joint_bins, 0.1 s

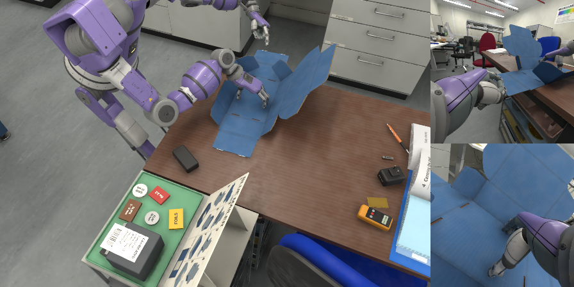R joints 57 -2 -68 92 -7 -85 60, 435 146 756, 2 1 -100, 99 16 2, 89, tips 15 -5 124, 21 99 126, 4 99 126, -12 100 121. L joints 13 44 32 55 111 -84 -58, 317 480 750, 7 -68 -73, -97 12 -20, 0, tips 33 -78 95, 29 -109 121, 5 -40 64, -10 -37 59. Torso joints 409. Base. Camera 768 -765 1771, -29 52 -80, 90 44 -4

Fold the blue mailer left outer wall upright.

128 128 128 128 128 128 128 233 128 128 128 128 128 128 128 128 128 128 128 128 138 128 122 111 126 126 120 0 128 128 128 128 128 128 128 128 128 128 128 128 128 128 128 128
